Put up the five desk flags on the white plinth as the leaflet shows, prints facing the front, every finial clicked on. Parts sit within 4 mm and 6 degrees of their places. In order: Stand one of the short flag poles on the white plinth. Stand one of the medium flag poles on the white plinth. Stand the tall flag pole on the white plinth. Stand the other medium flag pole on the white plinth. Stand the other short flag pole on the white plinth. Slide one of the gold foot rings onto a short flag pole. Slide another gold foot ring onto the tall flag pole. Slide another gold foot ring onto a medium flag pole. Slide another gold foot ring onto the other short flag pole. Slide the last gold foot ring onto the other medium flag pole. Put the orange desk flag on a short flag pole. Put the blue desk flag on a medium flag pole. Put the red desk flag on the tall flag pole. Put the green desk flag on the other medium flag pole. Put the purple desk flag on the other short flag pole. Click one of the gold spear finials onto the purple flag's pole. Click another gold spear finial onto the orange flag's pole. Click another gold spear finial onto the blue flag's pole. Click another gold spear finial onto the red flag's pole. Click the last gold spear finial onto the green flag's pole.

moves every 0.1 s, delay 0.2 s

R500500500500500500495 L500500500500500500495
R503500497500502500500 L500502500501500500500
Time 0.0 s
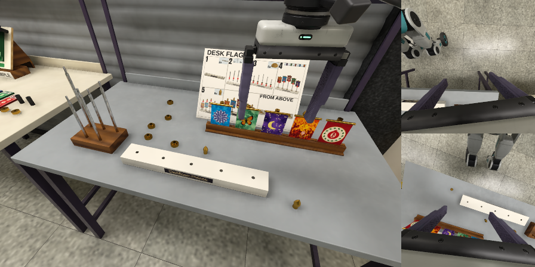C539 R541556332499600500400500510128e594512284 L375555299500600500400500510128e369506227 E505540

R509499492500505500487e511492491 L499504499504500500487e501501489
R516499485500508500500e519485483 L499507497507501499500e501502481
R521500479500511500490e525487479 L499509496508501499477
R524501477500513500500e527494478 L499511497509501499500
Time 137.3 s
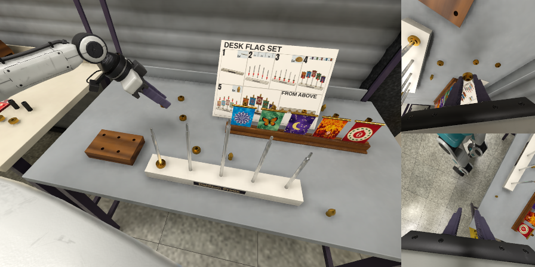C547 R608556244499600501492499600038e628522180 L473597379551581528452500588030e389547304 E525548

L517461482499491500500
L521465478500490500500
L525469475500490500500
L527471474499490500500
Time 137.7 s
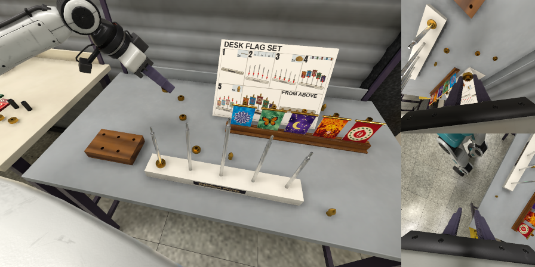C547 R608555244499600501492499600038e628522180 L479578372546582534441500581030e389542306 E525548

L527471473499489499500
L528471472500489499500
L528474472500489500500
L528479471499489500500
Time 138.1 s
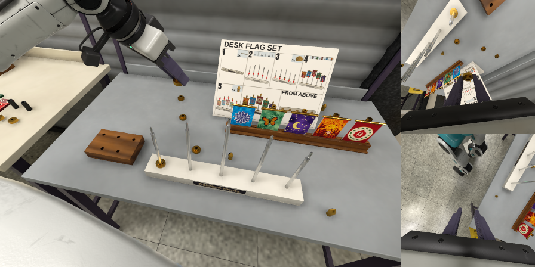C547 R608555244499600501492499600038e628522180 L491564360540581542428500569030e396541313 E525548

L528487469499489500500
Re500499500 L528495467500489500500e542484519
L528500466500489500500e539473514
L528504464499489500500e540466511
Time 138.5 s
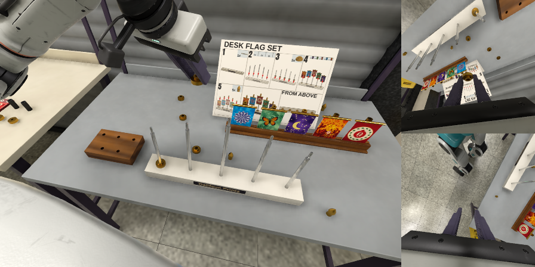C547 R608555244499600500492499600038e628522180 L503557346532582548417500556030e414538323 E525548

L529507462499490500500e544463507
L526509464499491499500e543463501
L516511477499494499500e526476499
L505512491e507492499
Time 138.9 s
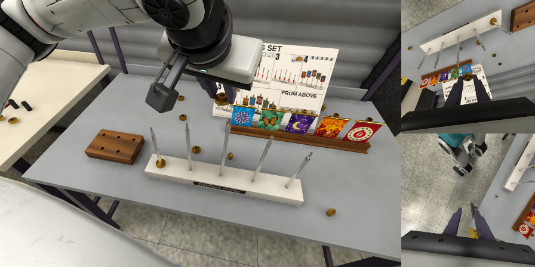C547 R608556244499600500492499600038e628522180 L516559330524581553409499542030e433523328 E525548

L500510499e497498499
L500506501e496497499
L500502501e498497499
hold
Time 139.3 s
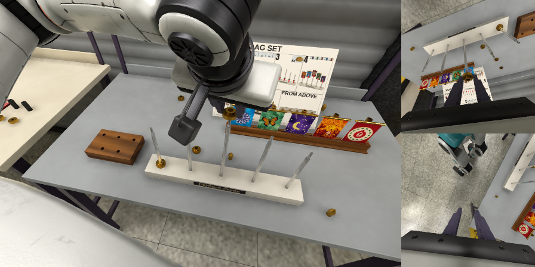C547 R608556244499600501492499600038e628522180 L518564326522582553408500538030e439517328 E525548

hold
L500500500
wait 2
L500501499
L501503498
L502504498
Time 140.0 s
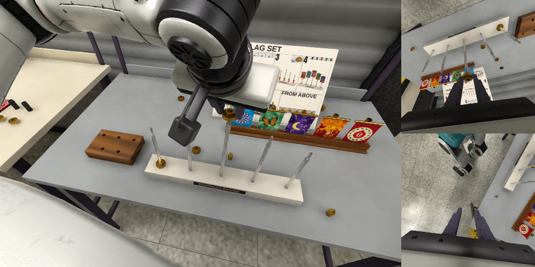C547 R608556244499600501492499600038e628522180 L518564326522582553408500539030e439516328 E525548

L501504499
L500503499
L500502500
L501502500
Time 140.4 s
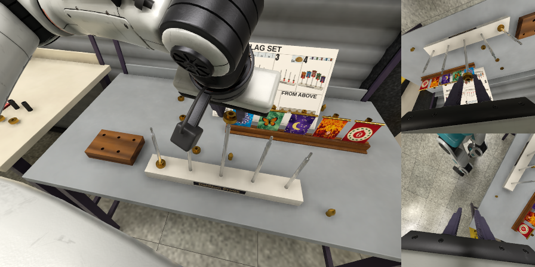C547 R608556244499600501492499600038e628522180 L519566326522582553408500538030e440517328 E525548

L501503500
L500504500
L499505500
L499506500
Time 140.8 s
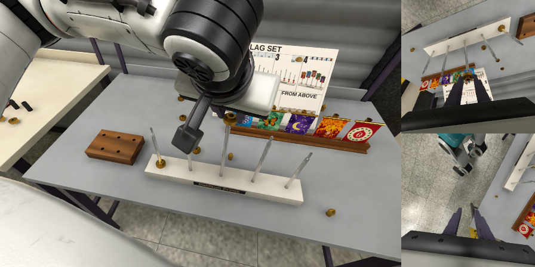C547 R608556244499600501492499600038e628522180 L519567326522582553408500538030e440518328 E525548

L500506500
L500505500
L500505500
L500505500
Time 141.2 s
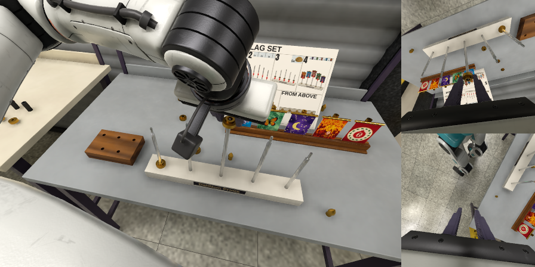C547 R608556244499600501492499600038e628522180 L519569326522582553408500538030e440519329 E525548

L500504500
hold
L500501500
L500501500
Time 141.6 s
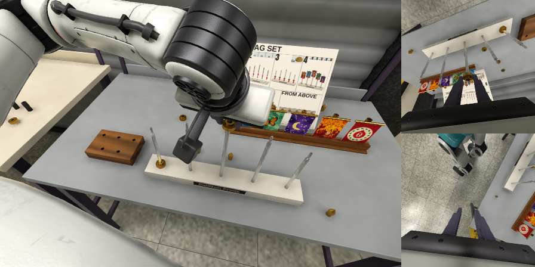C547 R608556244499600501492499600038e628522180 L519571326522582553408500538030e440520329 E525548

L500502501
hold
L500500500
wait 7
L499500500
hold
L499500500
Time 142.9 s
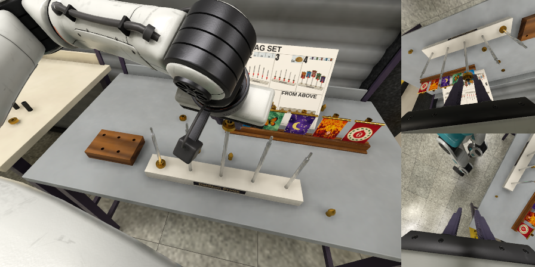C547 R608556244499600501492499600038e628522180 L519571326522582553408500539030e440520329 E525548

hold
L500501500
hold
L500502500
L500503500
hold
L500500500500500500500
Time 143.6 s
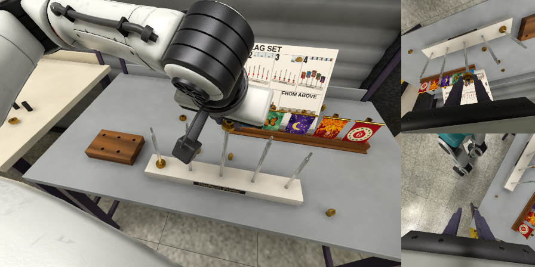C547 R608556244499600501492499600038e628522180 L519571326522582553408500538030e439520329 E525548

hold
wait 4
L500499500
hold
L500499500
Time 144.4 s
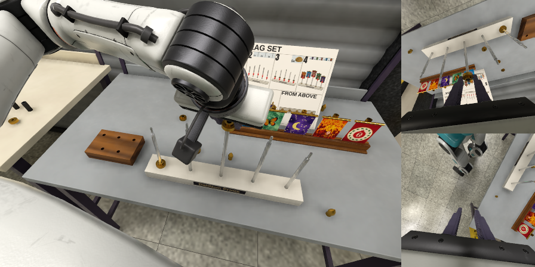C547 R608556244499600501492499600038e628522180 L519571326523581553408500538030e439520329 E525548

L500499499
hold
hold
hold
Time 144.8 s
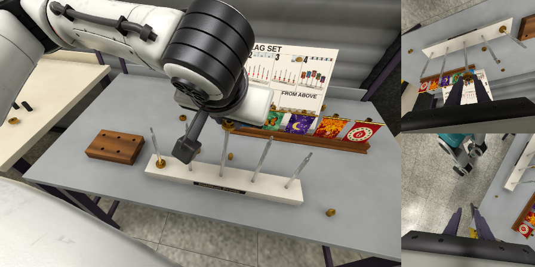C547 R608556244499600501492499600038e628522180 L519571326523581553408500538030e439520329 E525548

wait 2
L500501500
L500502500
L499502500
L499502501
hold
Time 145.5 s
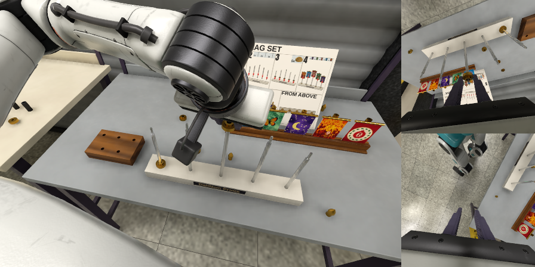C547 R608556244499600501492499600038e628522180 L519571326523581554408500538030e440520329 E525548

L500503500499500501500
L500502500
L500502499
L499502500
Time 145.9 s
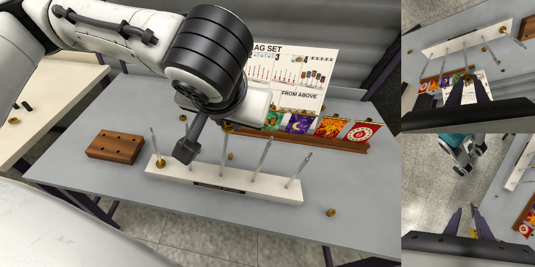C547 R608556244499600501492499600038e628522180 L518572326522582553408500538029e439521329 E525548

L500503500
L500504499
L500505499
L500504500
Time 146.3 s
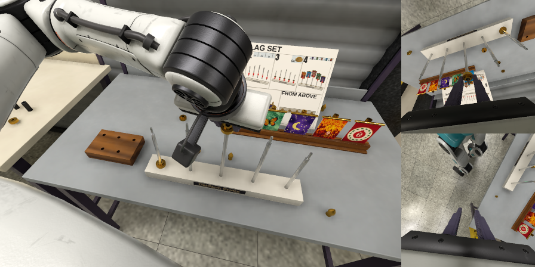C547 R608556244499600501492499600038e628522180 L518574326522582553408500538029e439521329 E525548

L500503501
hold
hold
hold
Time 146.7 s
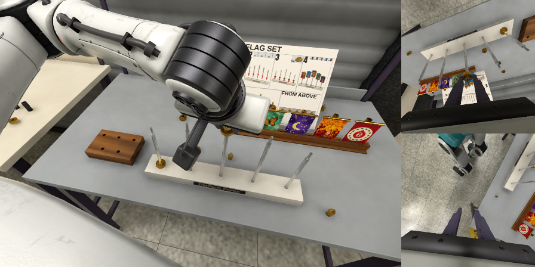C547 R608556244499600501492499600038e628522180 L518575326522582553408500539029e439522329 E525548

L500503500
L500504500
L500505500
L500506500
L499507501
L499507500
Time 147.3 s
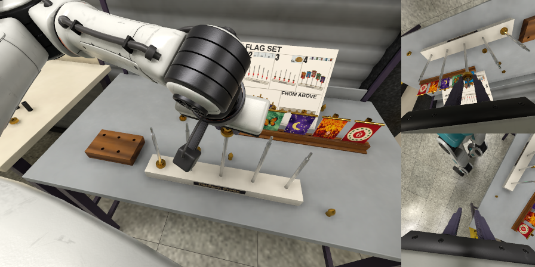C547 R608556244499600501492499600038e628522180 L518576326522582553408500539029e440523329 E525548

L500506500
L501505500
L501506500
L501506500
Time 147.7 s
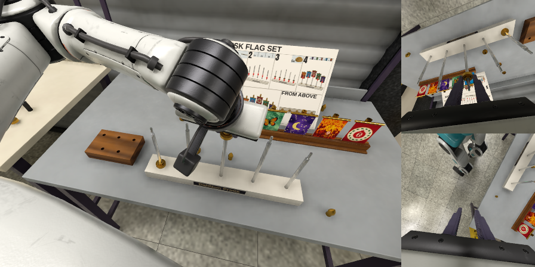C547 R608556244499600501492499600038e628522180 L518578326522582553408500539029e440524329 E525548

hold
hold
hold
L500501501
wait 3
L500503500
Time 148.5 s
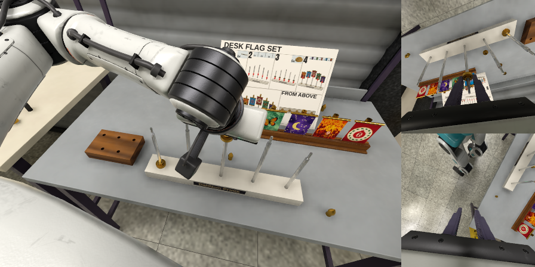C547 R608556244499600501492499600038e628522180 L519580326522582553408500539029e440525330 E525548

L500506500
L500507500
L500506500
L500506500
L500506500
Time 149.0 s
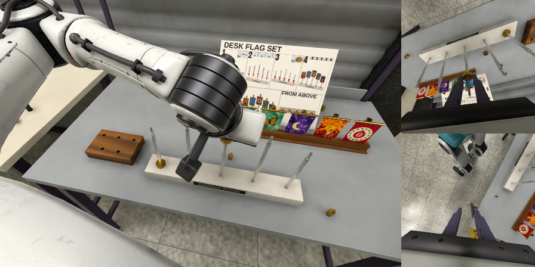C547 R608556244499600501492499600038e628522180 L518582325522582553408500538029e440526330 E525548

L500506500
L501506500
L501506500
L500506500
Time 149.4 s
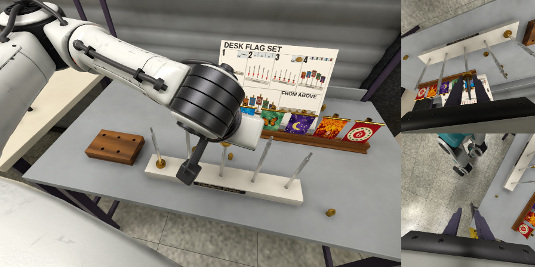C547 R608556244499600501492499600038e628522180 L518584325522582553408500538029e440528330 E525548

L500506500
L500506500
L500506500
L500506500
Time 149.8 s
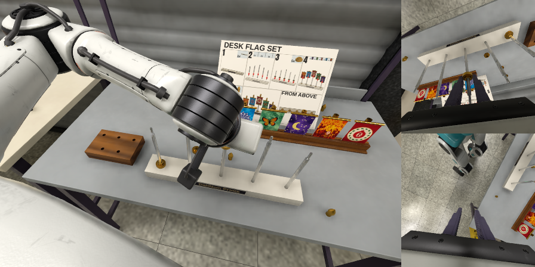C547 R608556244499600501492499600038e628522180 L519587325522582553408500539029e441529330 E525548

L500506501
L500505501
L500505500
L500507500
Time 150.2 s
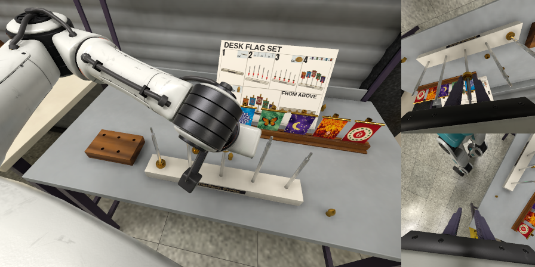C547 R608556244499600501492499600038e628522180 L519590325522582553408500539029e441531330 E525548

L500507501e500500500
L500506500
L500505500
L500507500
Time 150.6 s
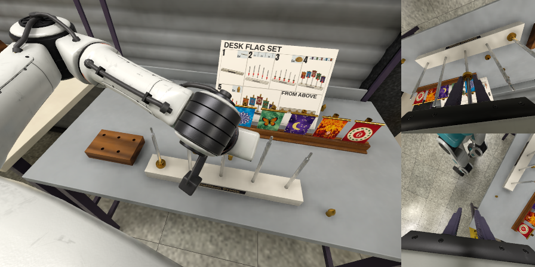C547 R608556244499600501492499600038e628522180 L519592325522582553408500538029e441532330 E525548

L500506501
L500505500
L500506500
L500507500
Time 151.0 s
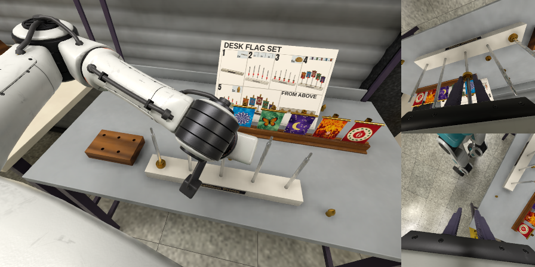C547 R608556244499600501492499600038e628522180 L519595325522582553408500539029e441533330 E525548

L500506500
L499505500
L499506500
L500506500
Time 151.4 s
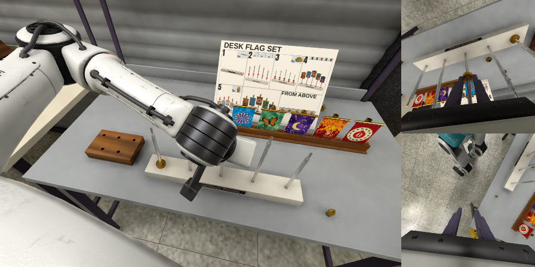C547 R608556244499600501492499600038e628522180 L519597325522582553408500538029e441535330 E525548

L500506500
L500505500
L500505500
L500506500
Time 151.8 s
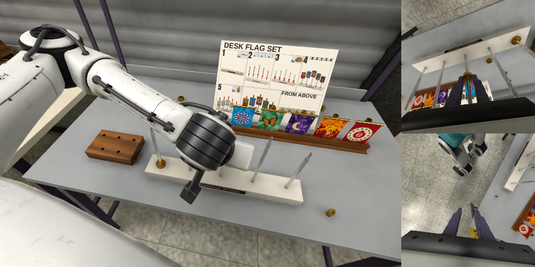C547 R608556244499600501492499600038e628522180 L518600325522582553408500538029e441537330 E525548

L500506500
L499506500
L499505500
L500505500
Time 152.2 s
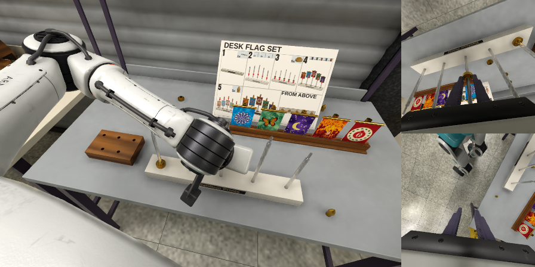C547 R608556244499600501492499600038e628522180 L518603325522582553408500538029e441538330 E525548

L500506500
L500506500
L500505501
L500505500
